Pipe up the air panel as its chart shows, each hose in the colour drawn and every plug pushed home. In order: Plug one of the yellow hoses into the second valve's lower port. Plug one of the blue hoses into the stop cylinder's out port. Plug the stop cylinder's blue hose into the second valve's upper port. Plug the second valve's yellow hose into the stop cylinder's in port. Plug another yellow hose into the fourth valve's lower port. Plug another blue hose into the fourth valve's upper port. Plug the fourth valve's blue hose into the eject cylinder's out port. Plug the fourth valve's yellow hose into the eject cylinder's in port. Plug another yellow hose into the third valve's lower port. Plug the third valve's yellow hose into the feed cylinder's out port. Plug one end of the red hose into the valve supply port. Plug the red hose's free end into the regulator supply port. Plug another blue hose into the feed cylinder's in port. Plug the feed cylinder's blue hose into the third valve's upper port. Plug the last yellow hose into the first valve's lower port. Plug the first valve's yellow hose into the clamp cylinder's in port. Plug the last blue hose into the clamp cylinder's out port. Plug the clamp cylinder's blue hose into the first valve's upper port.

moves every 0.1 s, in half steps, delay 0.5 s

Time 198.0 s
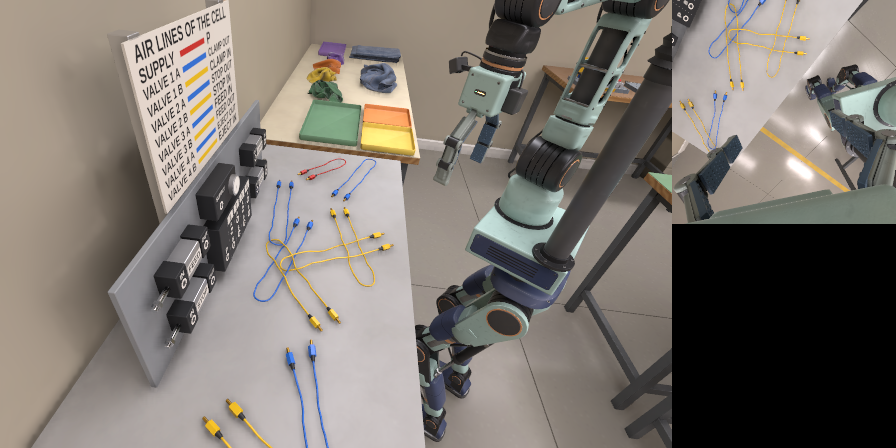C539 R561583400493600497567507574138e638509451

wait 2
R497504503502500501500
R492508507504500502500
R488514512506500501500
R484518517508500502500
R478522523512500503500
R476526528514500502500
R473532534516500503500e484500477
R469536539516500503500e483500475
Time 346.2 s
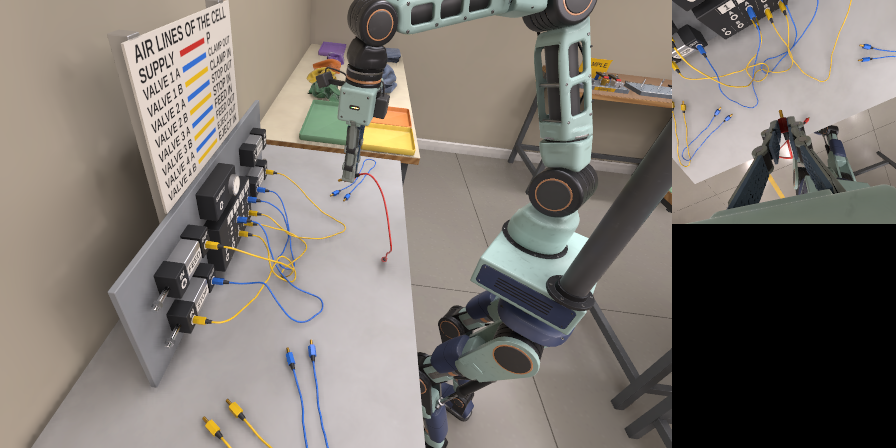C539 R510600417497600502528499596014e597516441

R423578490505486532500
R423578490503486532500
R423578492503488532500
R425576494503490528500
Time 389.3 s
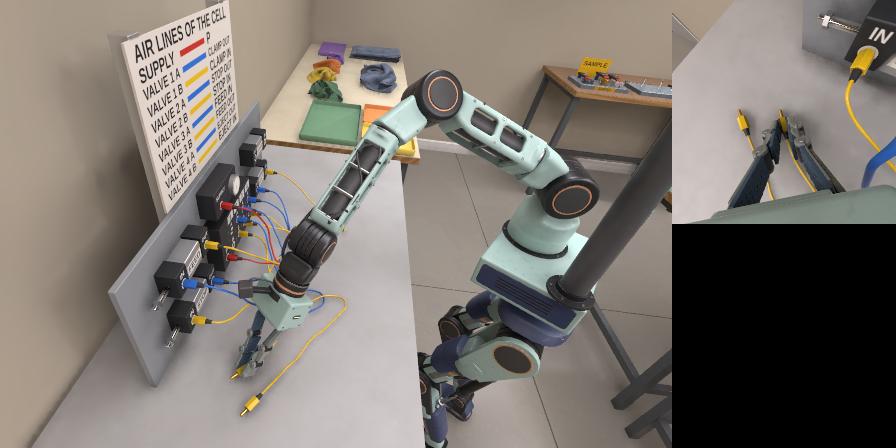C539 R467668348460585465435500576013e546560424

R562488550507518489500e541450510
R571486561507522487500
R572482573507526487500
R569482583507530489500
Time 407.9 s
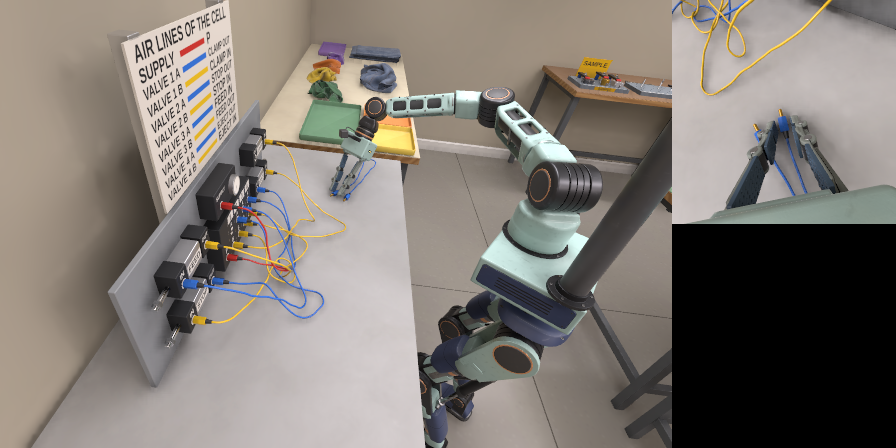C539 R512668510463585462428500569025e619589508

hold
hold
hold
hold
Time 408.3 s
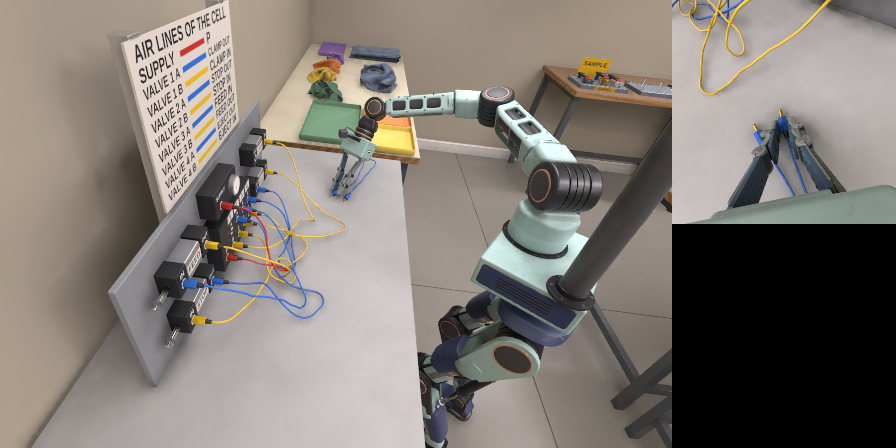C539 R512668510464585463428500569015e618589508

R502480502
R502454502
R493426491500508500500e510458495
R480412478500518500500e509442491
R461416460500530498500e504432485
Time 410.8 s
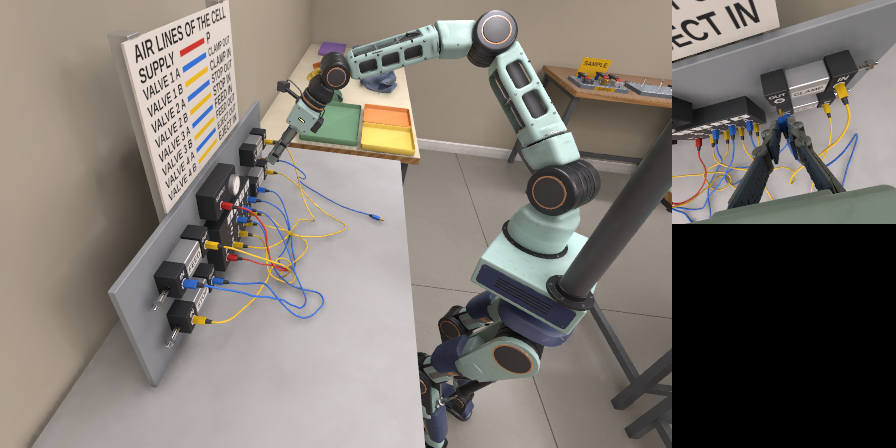C539 R464623476447585505509500600014e586541474

R484502504
R486498502
R484498500
R482500500e486514503
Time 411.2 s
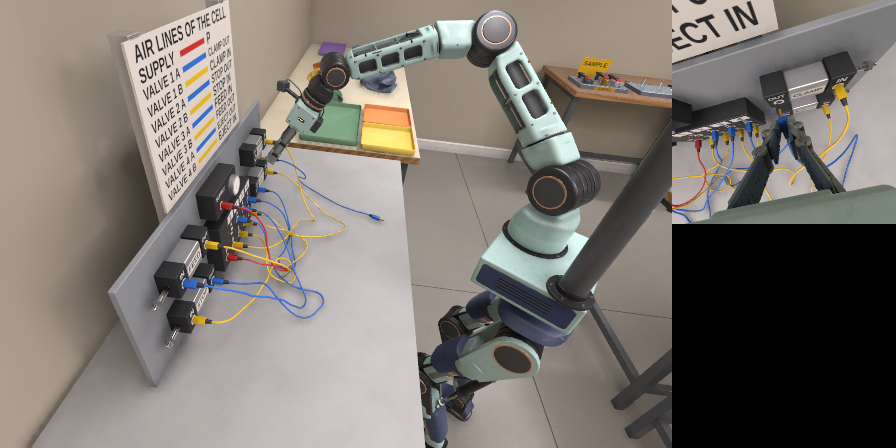C539 R463623477447585505510500600014e585541474

R480498502500500502500e488514503
R480498500500500504500e490510501
R480498500
R478498500501500506500
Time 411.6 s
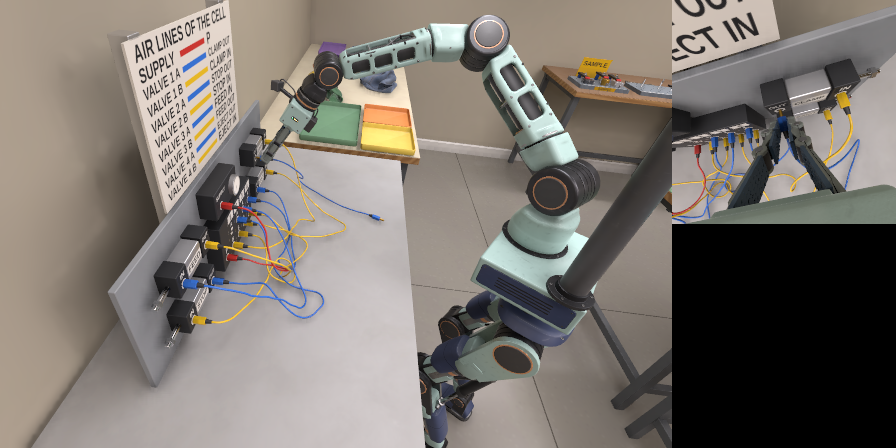C539 R459623477447585505510500600014e582543474

R476498501
R480498502
R480498502
hold
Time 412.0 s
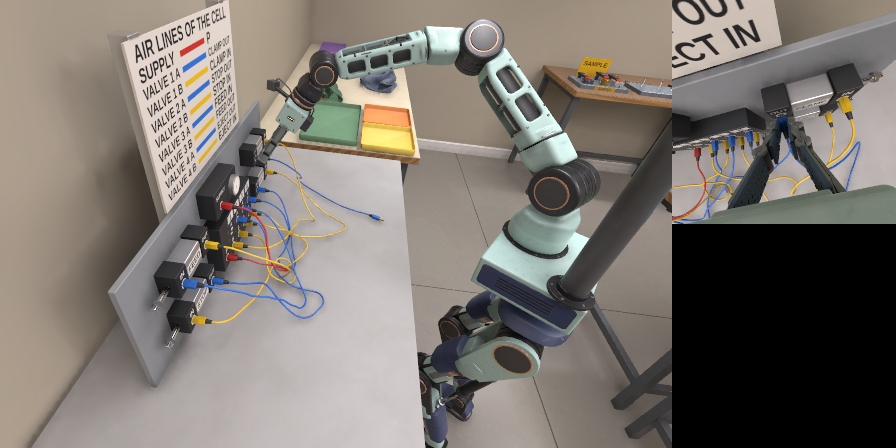C539 R457623477448585505510500599014e580546474

hold
R490498501
R498500500
R500500500
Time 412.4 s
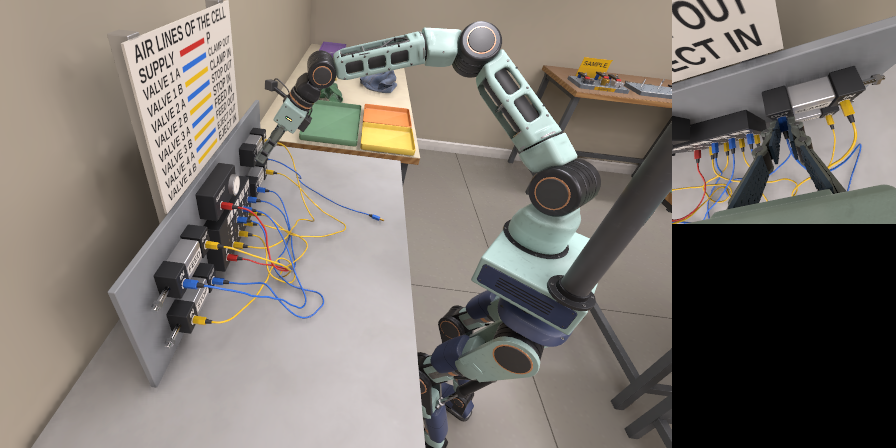C539 R456624478448585505510500599014e578547474

R500500500500500502511
hold
hold
hold
R502498500
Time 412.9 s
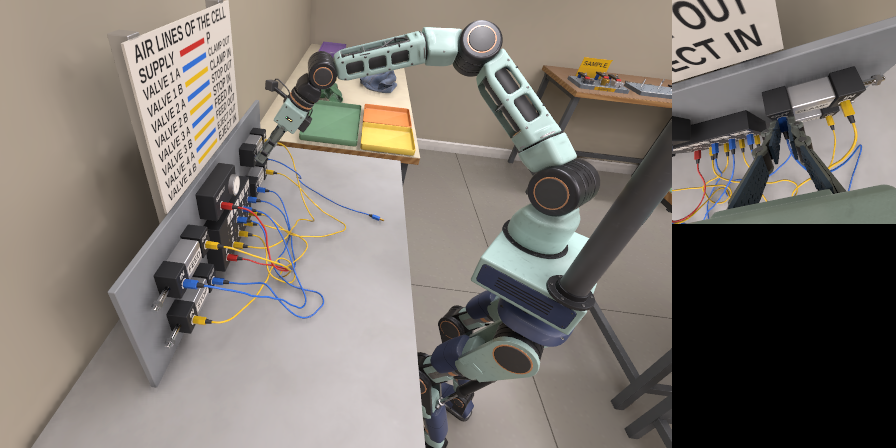C539 R456624478446584506510500599014e579546474

R514484499
R530466497500498500500
R552450496500490500500
R570450496500478500500
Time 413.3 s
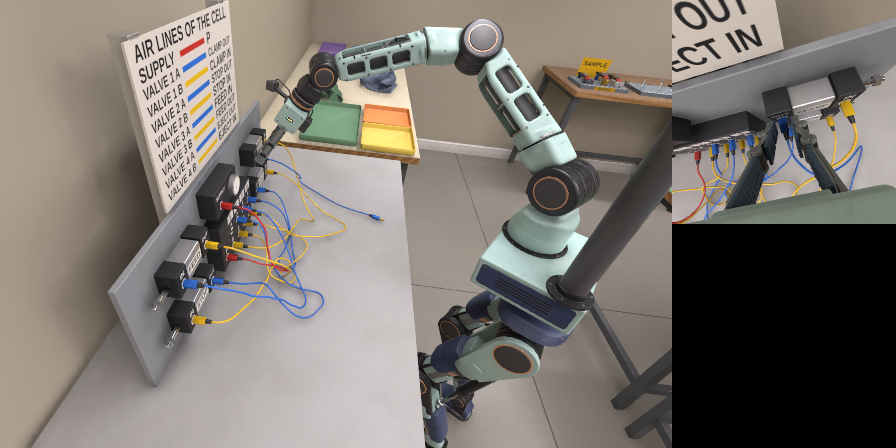C539 R456624477446584506510500599025e580545474

R572478496500460498500
R564508497498444498500e560548576
R557526502498438498500e549574585
R557528504498436500500
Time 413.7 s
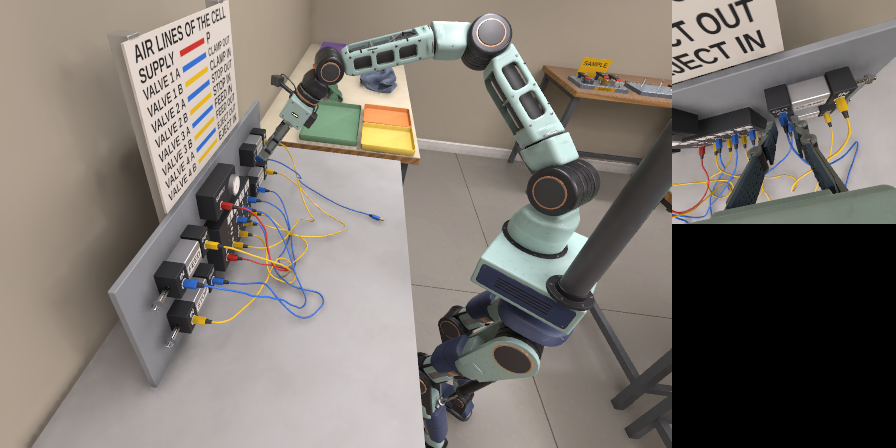C539 R460619477445584505509500600025e583542474

R556528498498436498500
R554530500498438498500
R554530500500436498500
R558530500500436498500
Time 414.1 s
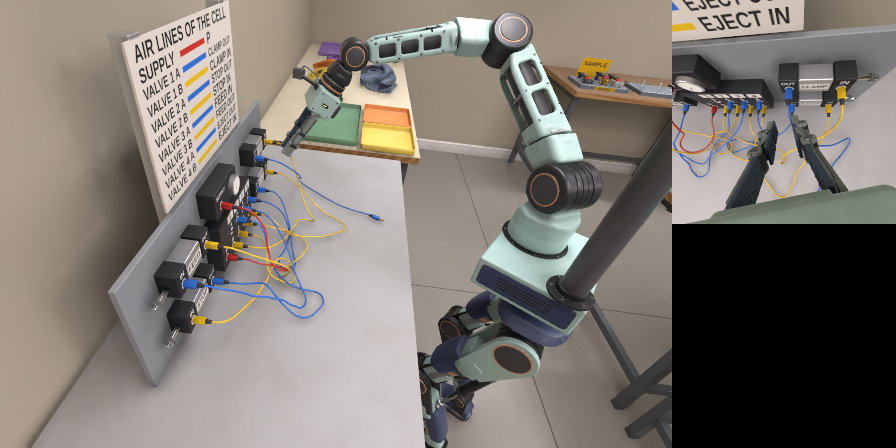C539 R475615476447584488477499597025e598542483

R556530500498438498500
R557530502498436498500e481556514
R559532502500436498500e475550509
R557530502502438498500e472538503
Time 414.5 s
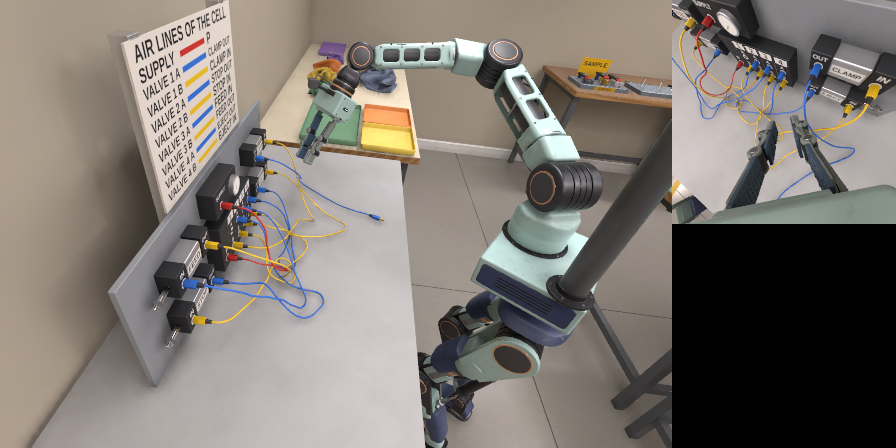C539 R487622477458584465435499576025e604558496

R557530502502436498500
R557530502500436498500
R559532502500436498500
R559528502500438500500
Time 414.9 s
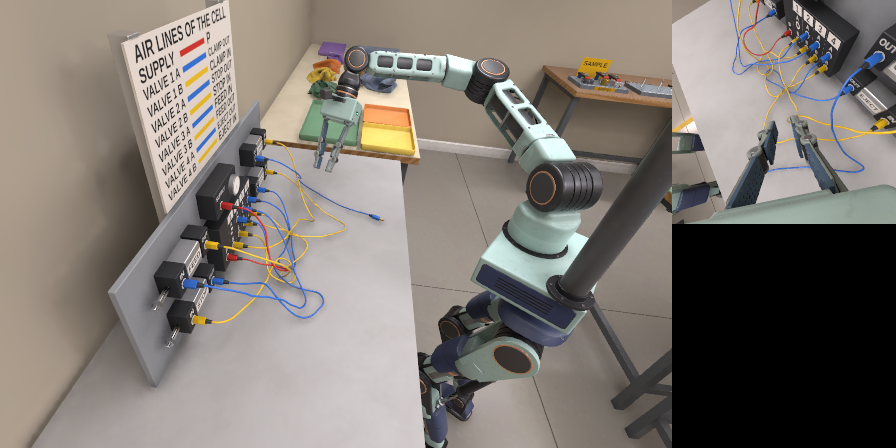C539 R500628477479584450408500539025e602570501

R557528502502438500500
R557530504502438498500e479494490
R557530504502436498500e480470484
R557528504500436498500e486456479
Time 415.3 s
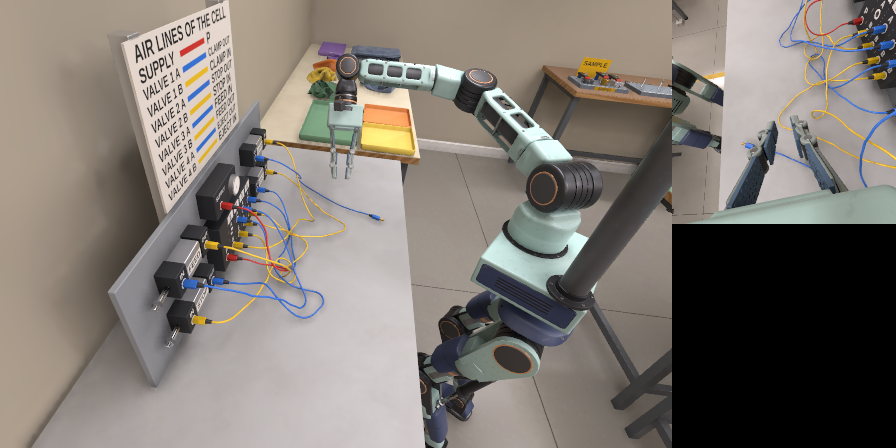C539 R512634477504584446400500492025e597577501

R557528504500438500500e493468487
R553532504500442500500e500494498
R541548504502456500500e501514506
R526562503502470500500
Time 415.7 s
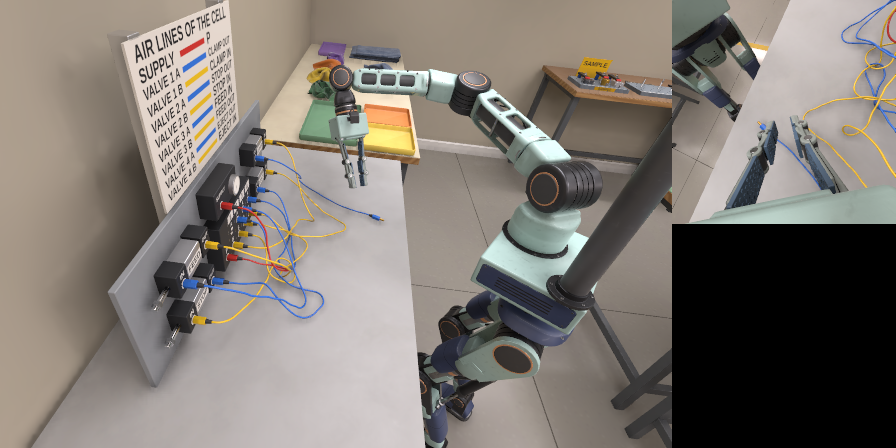C539 R525640478527585454414500448025e593579500

R512556501500486500500
R502542500500496500500
R500522500
hold
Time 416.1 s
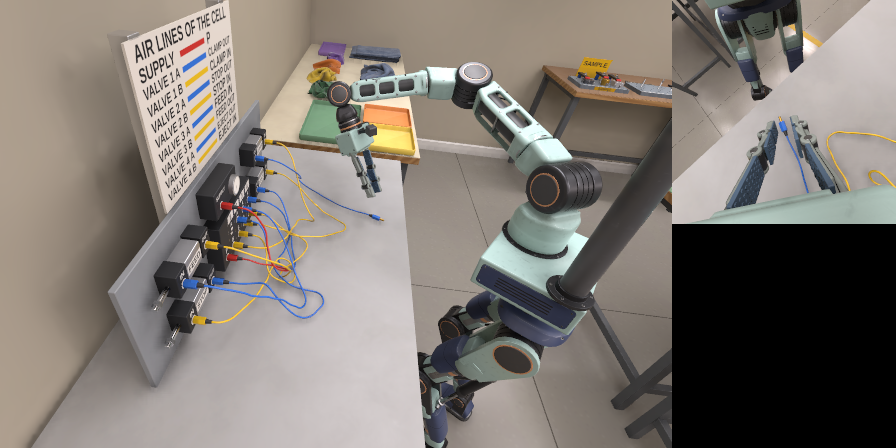C539 R536647479544585471445500416025e592573498

hold
hold
R500520500
R500542500
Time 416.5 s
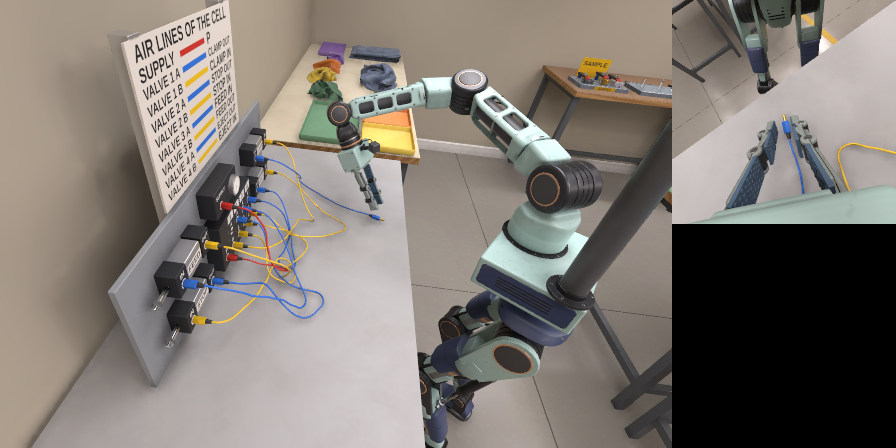C539 R539658479547585475453500411025e591578499

R500546500
R498536500
R500522500
R500510502
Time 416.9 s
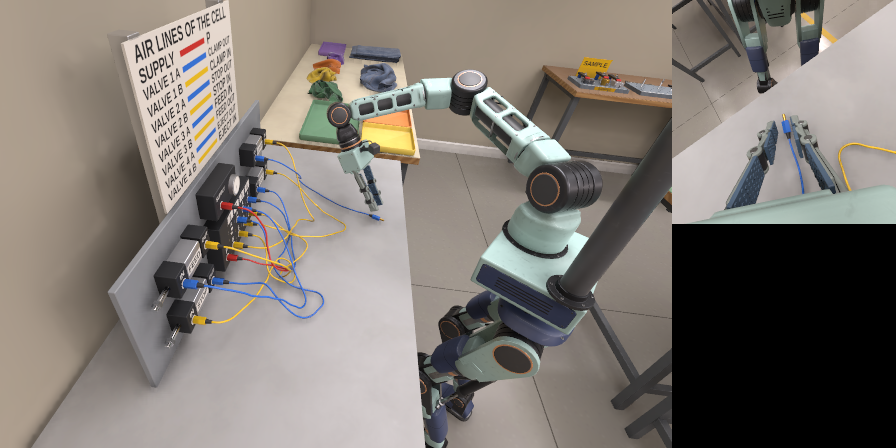C539 R539659479547585476453500412025e591578499

hold
R500502500500502500500
R500502500500502500475
hold
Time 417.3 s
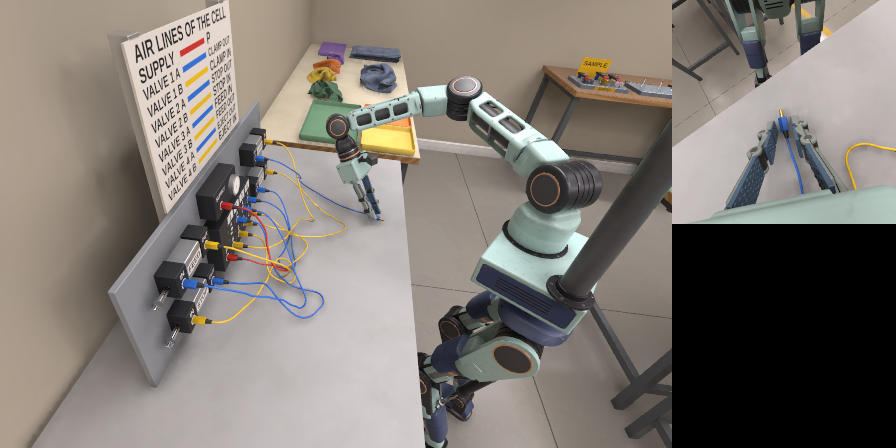C539 R539668479547585475453500412025e590582499

hold
hold
hold
hold
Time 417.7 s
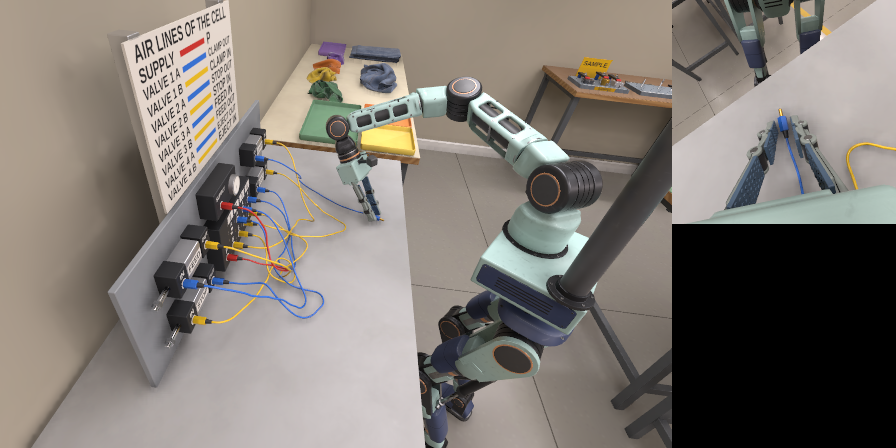C539 R539668479547585475453500412025e590583499

hold
hold
R498478502e504492500
R494452503500502500500e508484499
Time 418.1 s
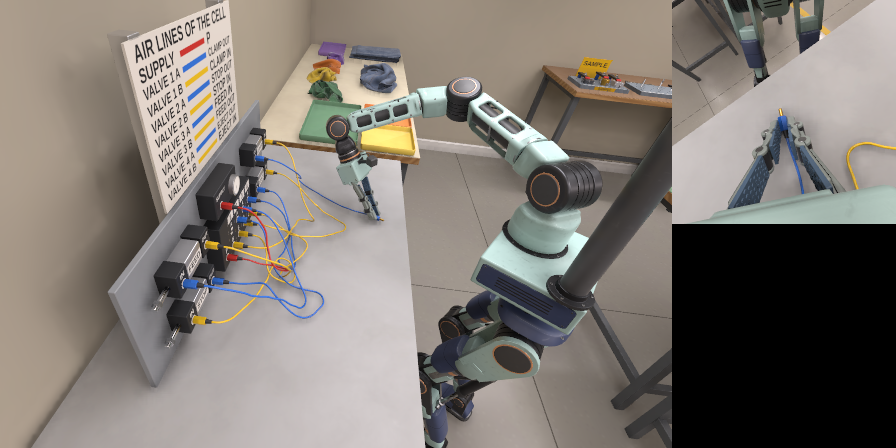C539 R539668479547585475453500412013e590583499

R485434494502518504500
R474432485503536506500
R469450475505550506500
R465472470507560507500
R466486467507562507500
R467488469507562507500
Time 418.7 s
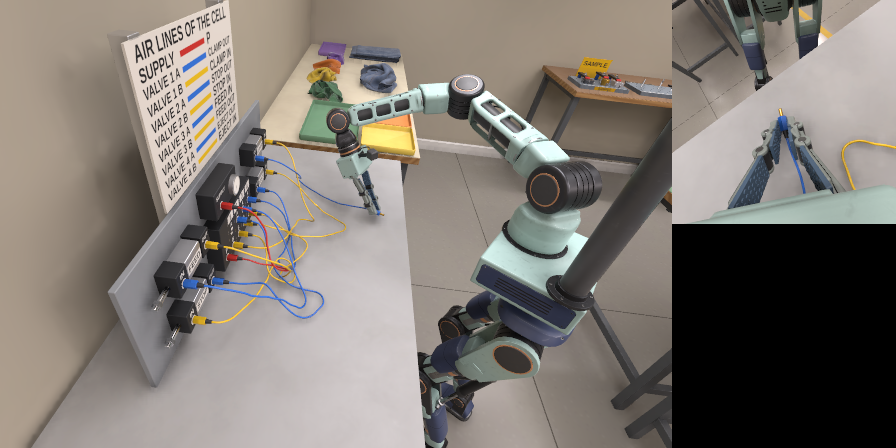C539 R538662479545585474451500413013e591581499

R467488469509564505500e536470502
R465486470511566505500e534466498
R465488470510564503500e527454489
R464486468510564503500e518448482
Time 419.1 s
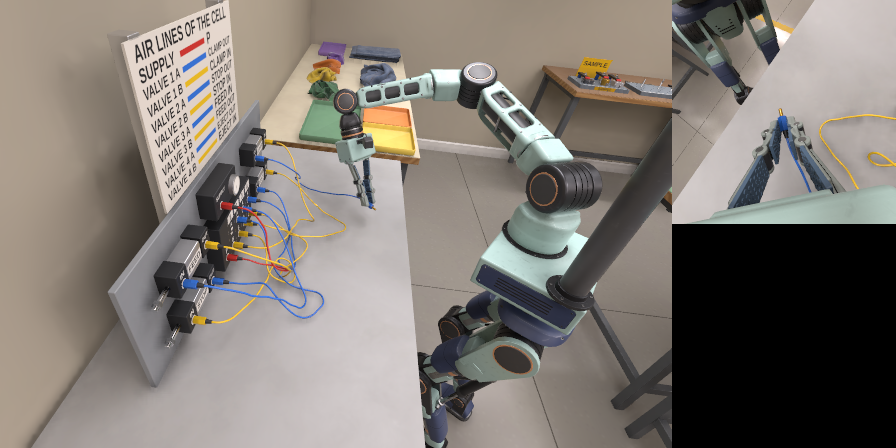C539 R530652473526589463418501443013e598571500

R464486468510564501500
R462486466510564499500
R462486464508564499500
R460484464506564497500
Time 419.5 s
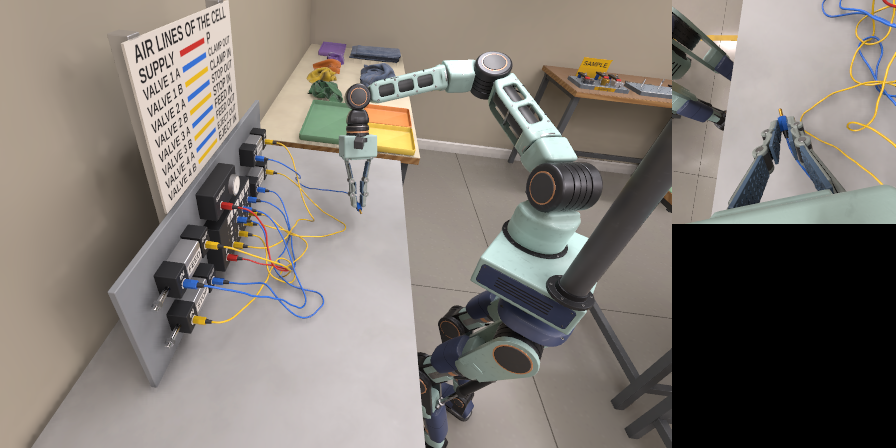C539 R523650467507592462402500482013e603566499

R458482462506566497500
R456482461506564497500
R453480457504564500500
R451480453500564500500e463454434
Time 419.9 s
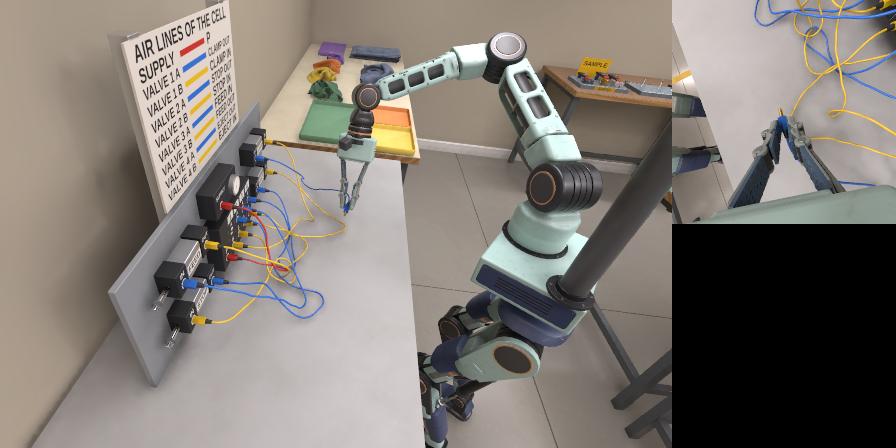C539 R515647460491595470404500529013e605554494

R442476446498564502500e460460428
R435474443499562506500e459462420
R426470434496558515500
R422468430496552521500
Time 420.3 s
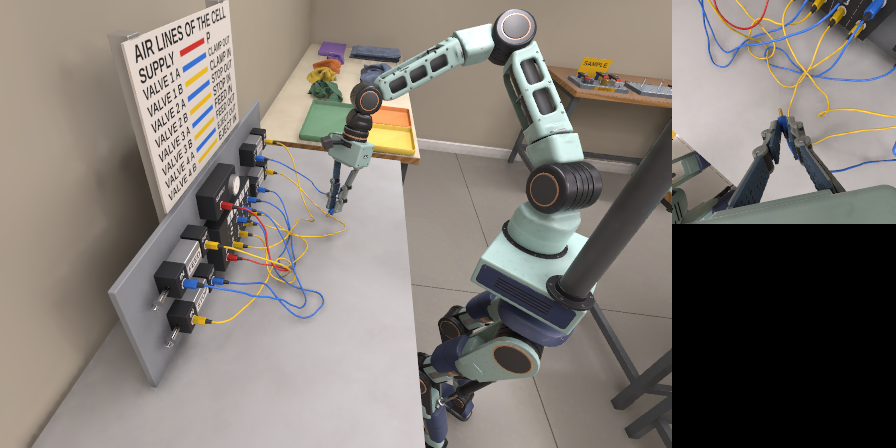C539 R505642450479596482433500574013e597537478

R420468428497546525500
R420470428499540526500
R421488438501532524500
R423512454500524520500
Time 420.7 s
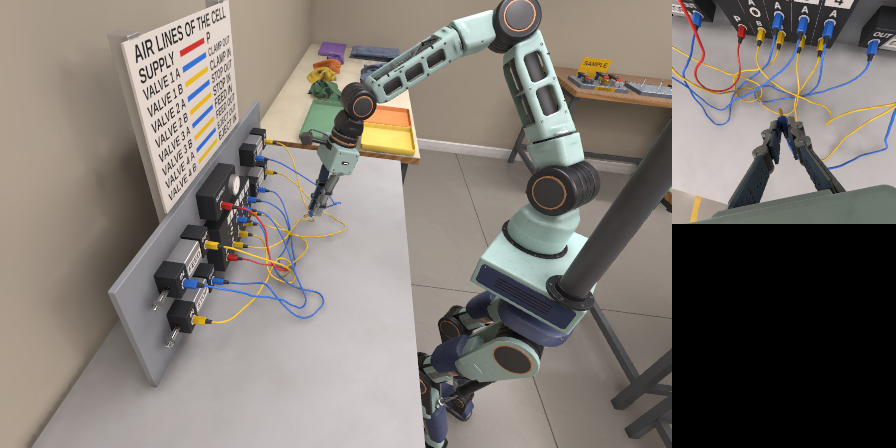C539 R493638439471595491469500595013e590531466

R431542479499514512500
R443558498
R454550507
R466528506502500502500
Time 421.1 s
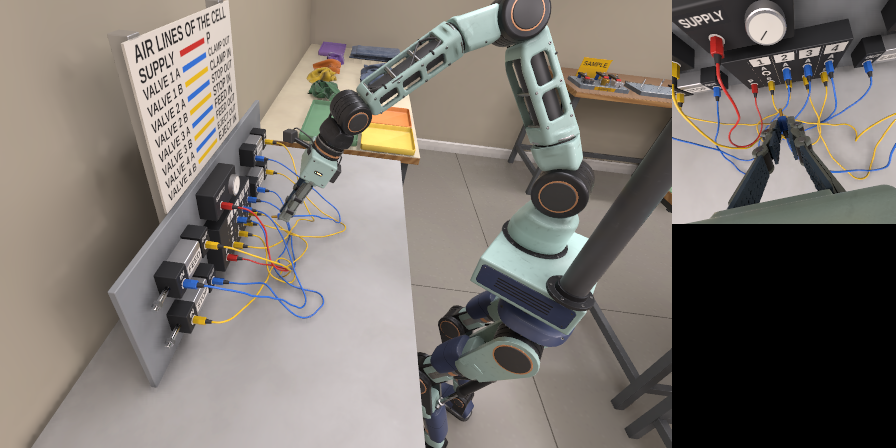C539 R474632422452588502503500600013e580525441

R483510506
hold
R500502502
hold
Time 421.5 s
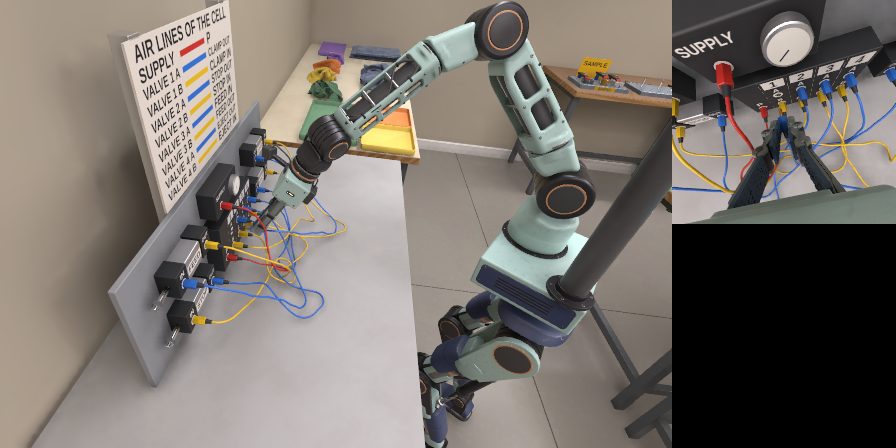C539 R462640419448585504510501600013e570531435

hold
hold
hold
hold
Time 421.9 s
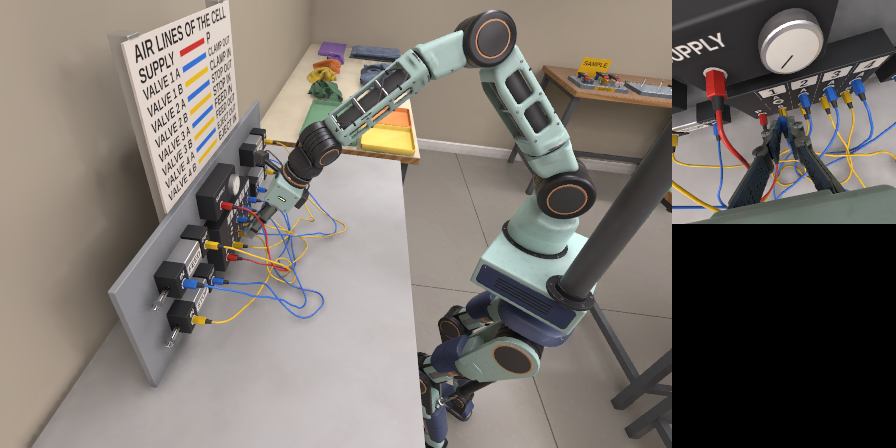C539 R458642420447585505510500600013e566534435

hold
R492502501
R484502502500500498500e487514513
R482502500e487516513
R484498502
R486498502
R484498502500500502500
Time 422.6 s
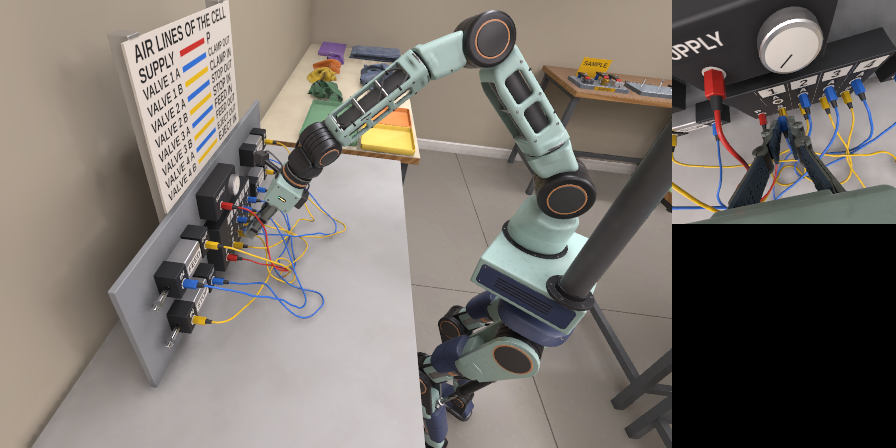C539 R458643420447585505510500600013e566535435

R482500502
R480500502500500504500
R480500504
R478498504
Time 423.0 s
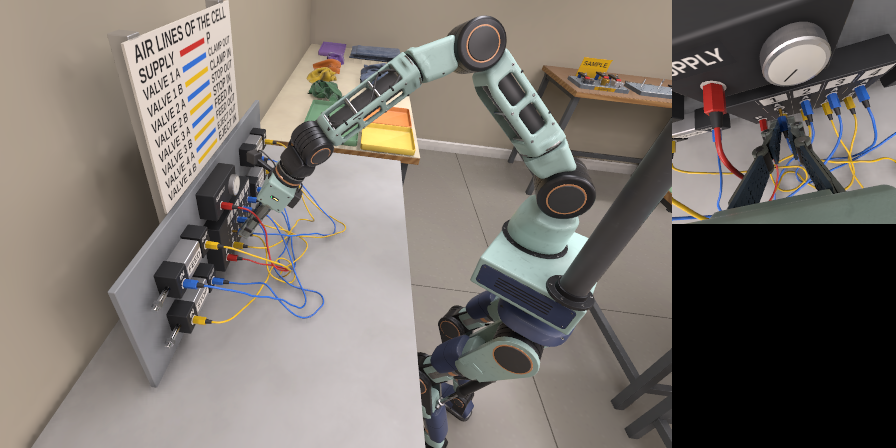C539 R454643420448585505510500600013e564538437

R476498505500500504500
R476500505
R480498504501500506500
R478498504
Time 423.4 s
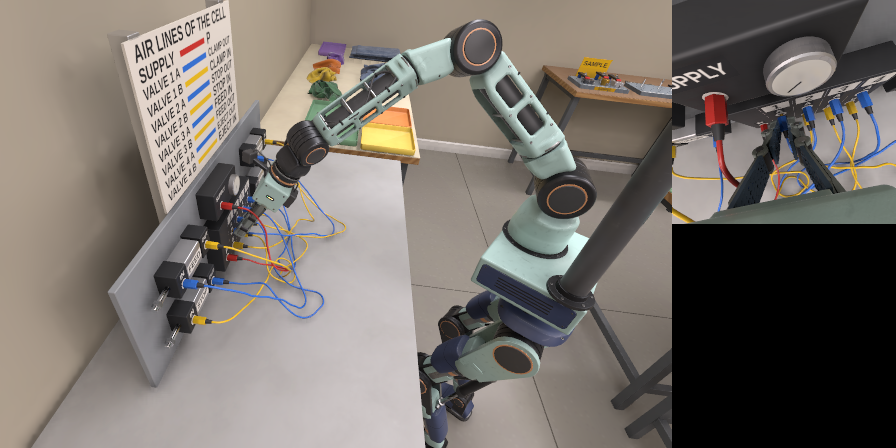C539 R452643420447585505510500600013e562539437

hold
hold
R488500503
R498500502
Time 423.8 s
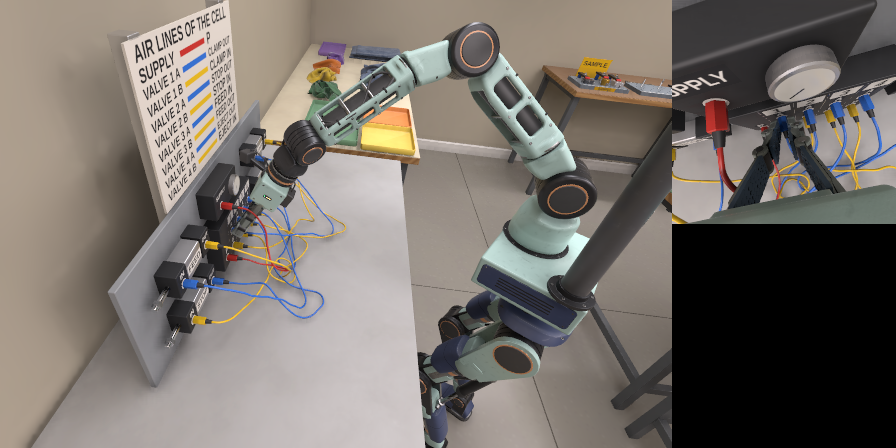C539 R451643420448585505510500600013e561541437

R500500502
R498500502500500502512
R498500502
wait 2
R504496498
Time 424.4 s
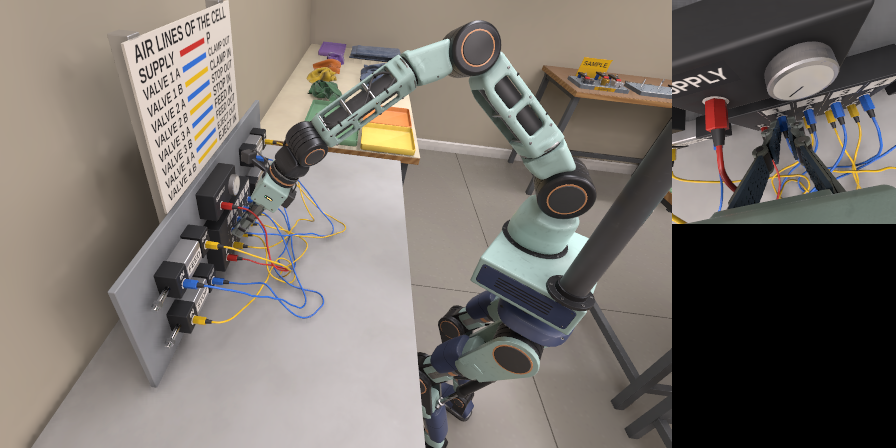C539 R451643420446584505509500600013e562540437

R514484498
R528468499
R549448505
R564438515
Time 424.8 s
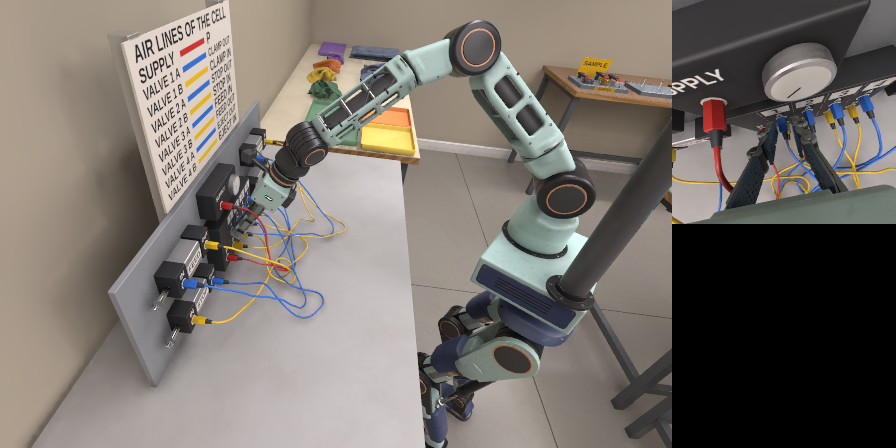C539 R451643421446584505509500600025e562539437

R573444540
R573460563
R570472575
R571476579e575470538
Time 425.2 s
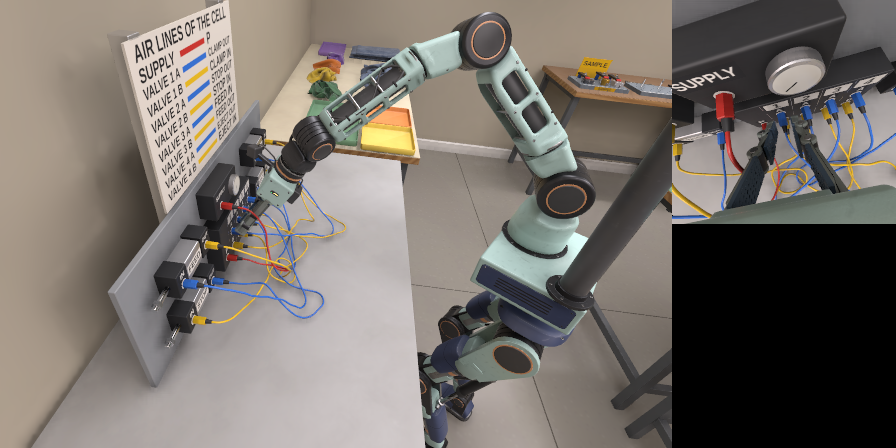C539 R455638421445584505509500600025e565536436

R571476579e573476538
R569476583500500498540e574478534
R569478581500500498540e574482530
R569478581500500498540e573488528
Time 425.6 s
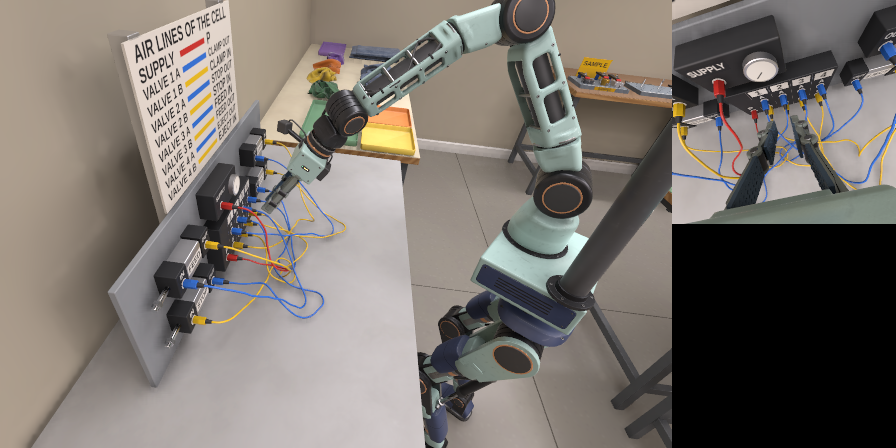C539 R470627430445583506510500600025e581524439

R569478581498500500540e575490528
R567476579498500500540e573494528
R567478579500500498540e571498527
R560480570500500498540e563502523
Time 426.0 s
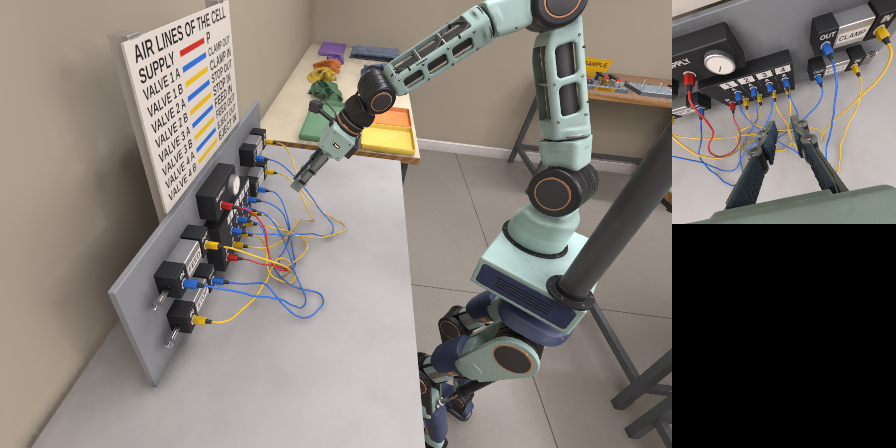C539 R486622448445583506510500600029e597518446

R542486552500500500540e546504519
R528490533500500500536
R512496515
hold
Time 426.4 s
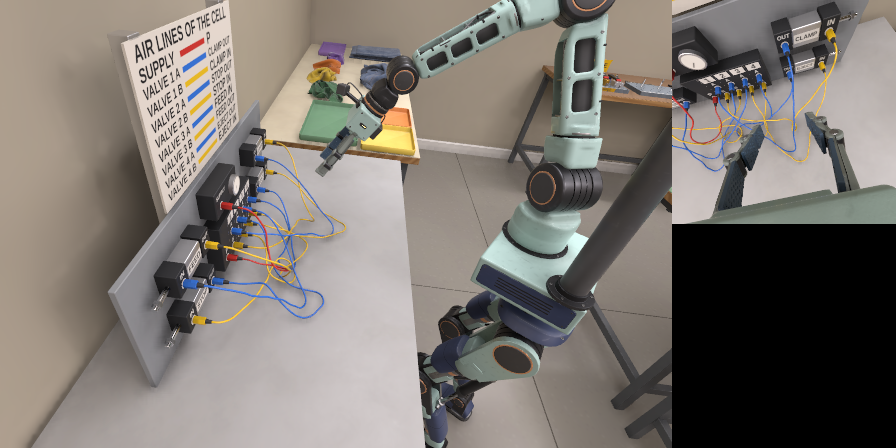C539 R501617465445583505510500600081e613515452

hold
R500500500
hold
hold
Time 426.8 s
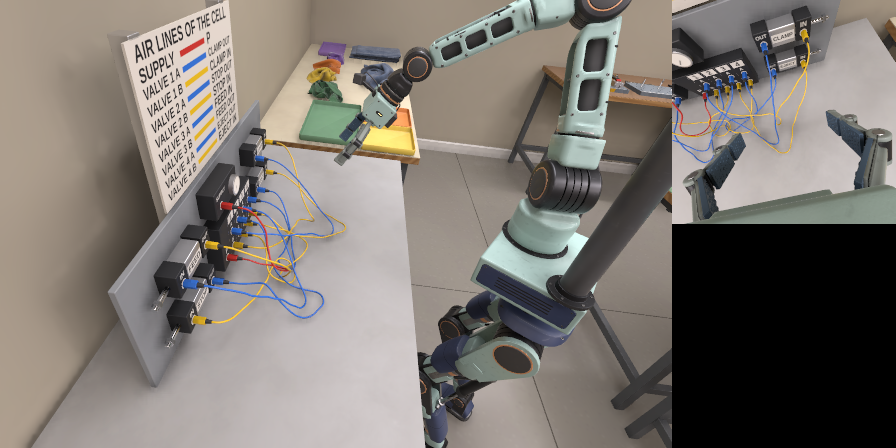C539 R509614475445583505510500600136e624516456

hold
hold
hold
hold
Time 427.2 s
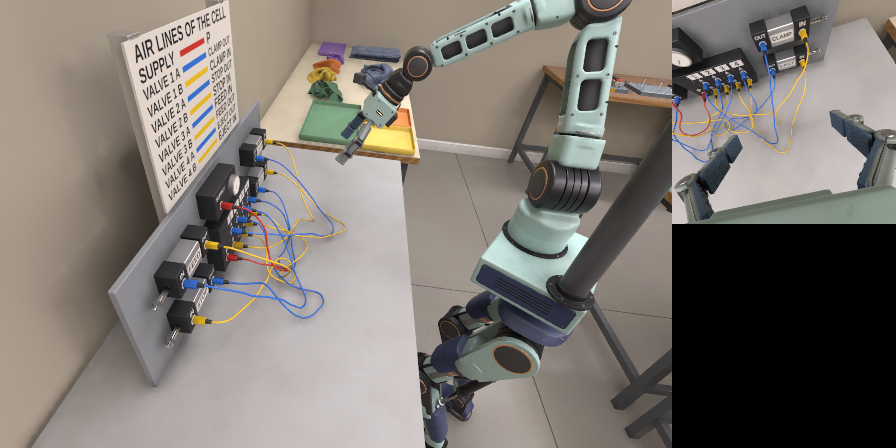C539 R509614475445584506510500600138e624516456

hold
hold
hold
hold
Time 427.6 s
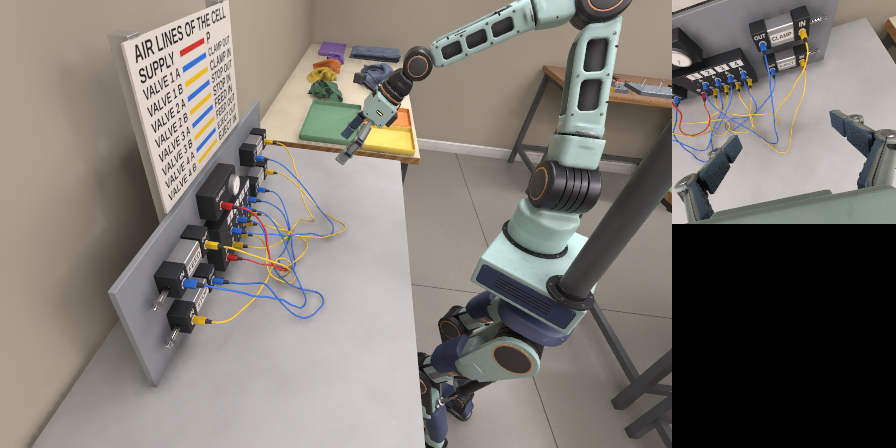C539 R509614475445584506510500600138e624516456

hold
hold
hold
hold
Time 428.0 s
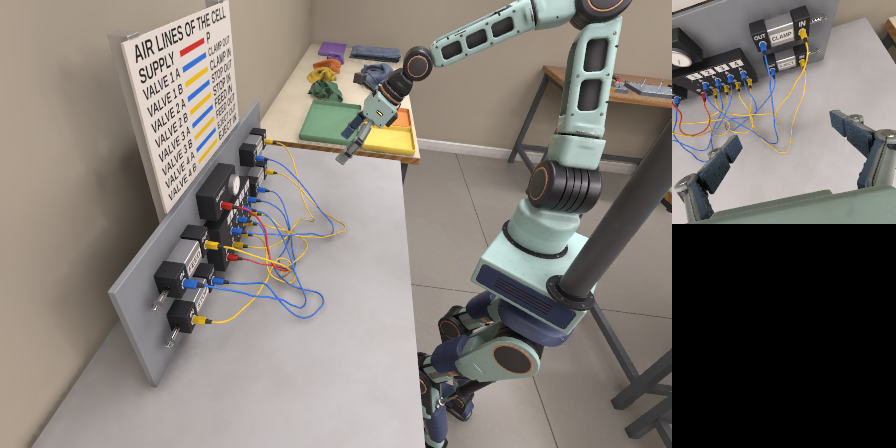C539 R509614475445584506510500600138e624516456

done
